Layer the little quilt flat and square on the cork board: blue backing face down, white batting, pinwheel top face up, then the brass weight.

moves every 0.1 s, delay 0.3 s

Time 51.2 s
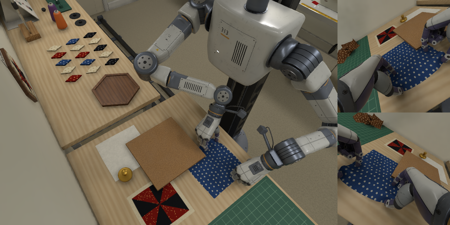C554 R548713359516597481427499432033t516506624i516564625m506543574r490540566l478539559e483659418 L571713330486597521587502549030t516495625i516442626m506456574r490460566l479461560e671687365

Li501508498
Lt499492500i501507498
Lt500481499i503514494m500500498r500500497l500500498
Lt501470496i505522489m500500497l501500497
Lt501469494i504520488m500500497r500500497
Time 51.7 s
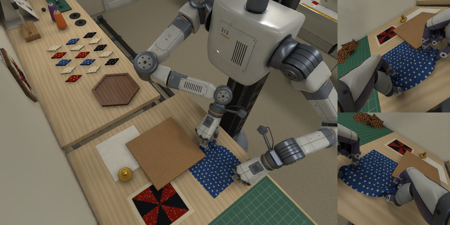C554 R548713359516597481427499432017t518522625i516563625m506543574r490540566l478539559e483659418 L571713330486597521587502549025t516494625i517453624m506456574r490460566l479461560e671687365

Lt501478494i503512492m500500497r500500497l501499497
Lt501478494m500500497r500500497
Lt501478494m500500497r500500497l500500498
Lt501478494m500500497r500500497l500500498
Lt502477494m500500497l500500498
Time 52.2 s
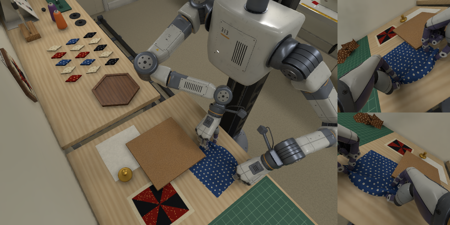C554 R548713359516597481427499432016t518522625i516563625m506543574r490540566l478539559e483659418 L571713330486597521587502549002t516477624i519464620m506456569r490460561l479460555e671687366

Lt502476493m500500497r500499498l500499498
Lm500500497r500499498l500499498
Lm500499498
Rt497505500i500496500 Lm500499498r500499499l500499499
R500502500i500495500
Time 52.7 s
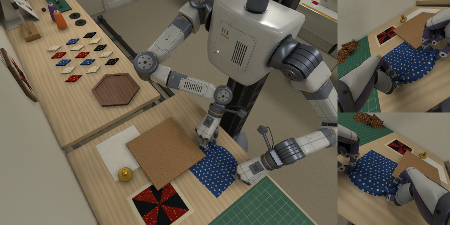C554 R548713359516597481427499432016t518522625i516563625m506543574r490540566l478539559e483659418 L571713330486597521587502549002t516476624i519463620m506456564r490459557l479459552e671687366

R501502501t497506500i500495500 Lr499498499
R501501501t498507499i500495500
Rt498507499i500495500
R500501500t499506500i501495500
Rt499505500i501494499
Rt499505500i501494499
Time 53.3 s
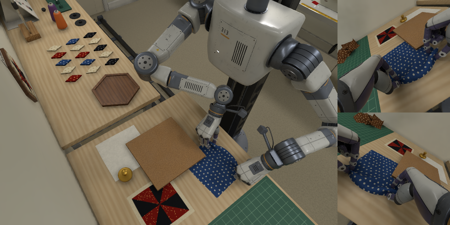C554 R549713360516597481427499432007t516528625i516556626m506543574r490540566l478539559e483659418 L571713330486597521587502549002t516476624i519463620m506455562r490457556l478458551e671687366

Rt499506500
Rt499506500i500497499
Rt500507499
Rt500509499
Ri501497499
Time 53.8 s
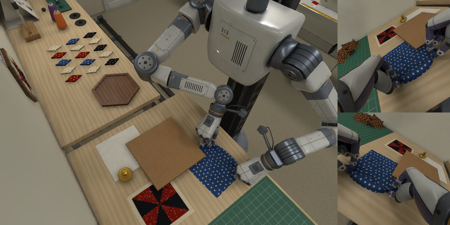C554 R549712360516597481427498432000t515534625i517550625m506543574r490540566l478539559e483659418 L571713330486597521587502549002t516476624i519463620m506455562r490457556l478458551e671687366

Rt500509499
Ri500499500
Rt501514495i501490496m500500499r500500499l501500499
Rt502523491i503479491m500500497r500500497l501500497
Rt503530486i505472486
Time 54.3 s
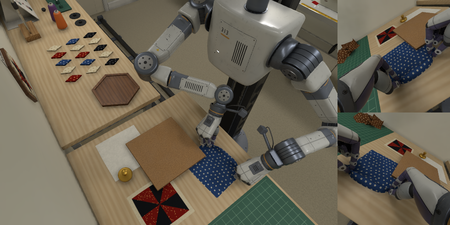C554 R549712360516597481427498432000t515539626i517553626m506543574r490540566l478539559e483659418 L571713330486597521587502549002t516476624i519463620m506455562r490457556l478458551e671687366

Rm501500497r500500497l501500497
Rm501500497r500500497
R500500500500499500500m500500497l500500498 L499500499
R499497500m500500497r500500497l500500498 L497497497500499500500
R497493499500498500500m500500497l500500498e496498503 L495494495500498499500
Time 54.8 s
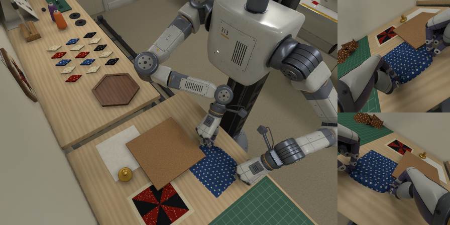C554 R549712360516597481427498432000t515539625i517552626m507544570r490540562l479540555e483659418 L571713330486597521587502549002t516476624i519463620m506455562r490457556l478458551e671687366

R496488498501498499500t502523491i503479491m500500497r500501497l500501498 L494489494500497499500t501483496i502508496
R495485498501497499500t501516494i502487495m500500497l500501498 L493486493500497499500t500491498i500501499
R495483497m500500497r500501498 L493485493
R495483497501499500500m500501498r500501499l500501499 L493486493501499499500
R496484496501500499500 L495486494501500499500
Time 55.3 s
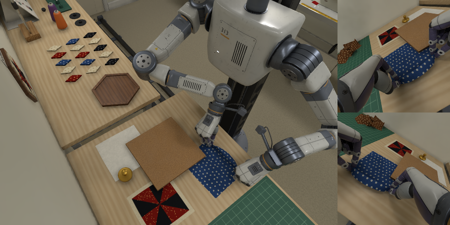C554 R548708359517597482429500429000t516539626i518551626m506544565r490541558l479540552e481657419 L569709328487597521585501552002t515476624i519462621m506455562r490457556l478458551e669687361

R496484497r500501499 L495485494501501499500
R496484497501501499500r500501499 L495484495
R497484497501502499500i500486495r500502499 L494484495501502499500
R497486497501502499500 L495486496501502499500
R497488498501502499500 L496488496500502499500
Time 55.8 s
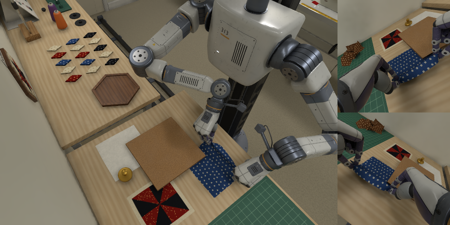C554 R545700358518597483430501429000t516540625i519552626m506545563r490542556l478541551e479652419 L566702325488597522585499552002t515474623i519461621m506455562r490457556l478458551e665685352

R497491498 L497491498500502499500
R498494499 L497493498
R499497499500501500500
R500499500
hold
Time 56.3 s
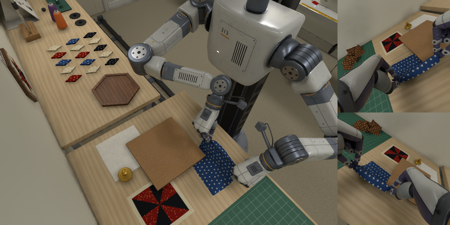C554 R544695357519597484428503431000t514539625i516552626m506545563r490543556l478541551e478649419 L564696324490597523587497549001t515474623i519461621m506455562r490457556l478458551e663682346

hold
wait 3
R499496500 L500496500501500499500
R499491499501500499500 L500491499
R498485498501500498500 L498486498501500498500
R498481498502500498500 L497482498501500498500
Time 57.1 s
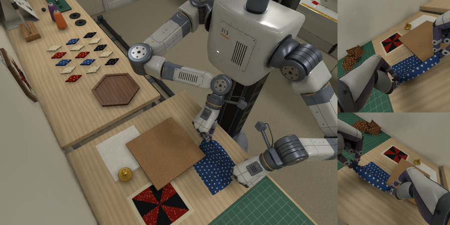C554 R544695357519597484427503432000t514539625i516552626m506545563r490543556l478541551e479649418 L564696323491597523587497549001t515474623i519461621m506455562r490457556l478458551e662682345

R498479498502500498500e498493499 L498480498502500497500e490490482
R499478498503500497500 L499480499502500497500
R499478498503500497500 L499480499502500497500
R498478498503500497500 L498479500502500497500
R498480499502500497500e498482499 L498479499502500496500
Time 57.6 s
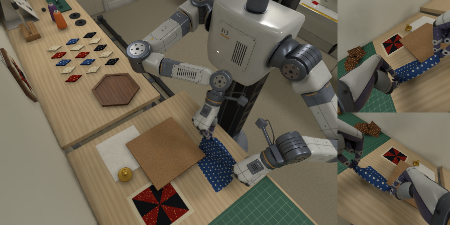C554 R544687356522597487427507432000t514539625i516552626m506545563r490543556l478541551e478646418 L563688323494597525587493549001t515474623i519461621m506455562r490457556l478458551e659677338

R498480499502500497500e496475500 L498479499502500496500
R497479500503500497500 L498479500502500496500
R497479500503500497500t502515495 L498479501502500497500
R497481500503500497500 L498481500502500497500
R498484500502500498500e498484501 L498485500502501497500
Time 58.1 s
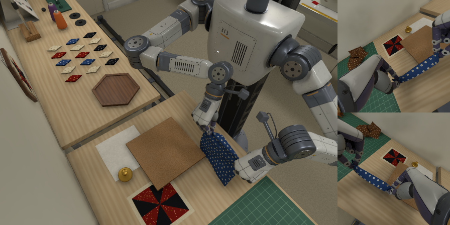C554 R543676355527596491428514432000t514540625i516552626m506545563r490543556l478541551e476637418 L563678323500596528586486549001t515474623i519461621m506455562r490457556l478458551e655669329

R498488500502500499500e497480501 L498488499
R499491500501500499500 L499491499501500499500
Re498491502 L499495499
hold
R499500500
